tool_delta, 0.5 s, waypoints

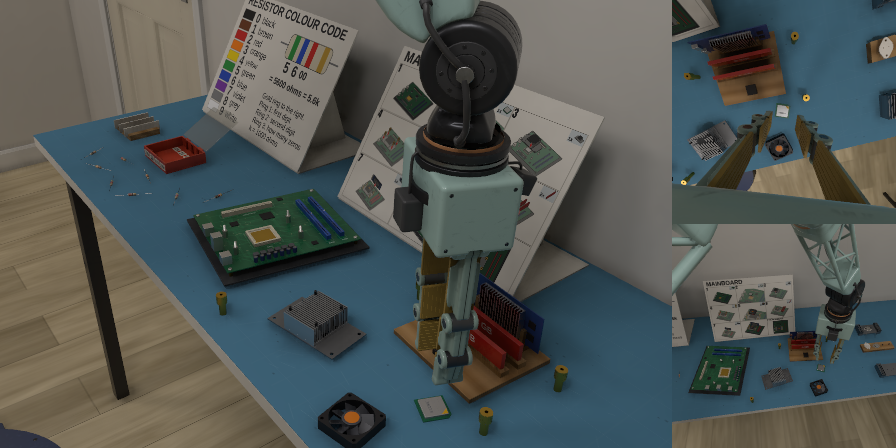R 117 531 615, -1 100 0, 22 0 -98, 48. Camera 632, 0 51 86, 100 0 0

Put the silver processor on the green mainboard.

R502500507500502500500
